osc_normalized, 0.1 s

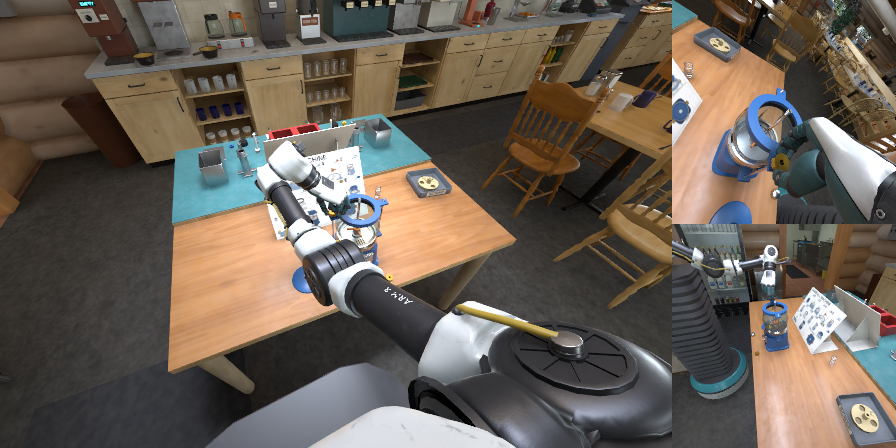R 563 -256 290, 0 0 -100, -37 -93 0, 18, tips 13 30 124, 23 63 125, 6 63 124, -10 43 56, -22 42 50. Base. Head -25 48. Camera 65 -35 839, 61 -28 -75, -42 -91 0

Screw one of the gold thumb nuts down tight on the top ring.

[0.000, 0.000, 0.000, 0.000, 0.000, 0.000, 0.93, -0.018, -0.063, 0.013, 0.006, 0.025, 0.006, 0.000, 0.019, 0.000, 0.000, 0.000, 0.000, 0.000, 0.000, 0.000, 0.000, 0.000, 0.000, 0.000, 0.000]
